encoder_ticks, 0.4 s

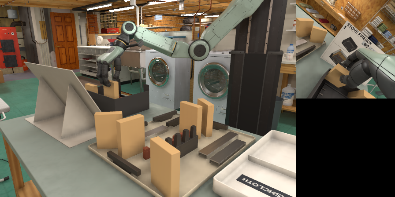R joints 62 38 75 25 -83 -41, 497 -565 167, 2 -3 -100, 95 -31 3, 19, tips 20 37 149, 31 75 150, 9 75 151, -14 52 68. Torso joints 738. Base. Camera 1277 37 370, -85 -45 -28, -46 89 -2
2750,2482,2898,2330,1108,1587,19,20,37,149,31,75,150,9,75,151,-14,52,68,738,0,0,2048

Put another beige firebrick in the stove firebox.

2749,2459,2873,2339,1159,1569,4,24,69,136,29,59,144,7,57,142,-14,52,68,738,0,0,2048
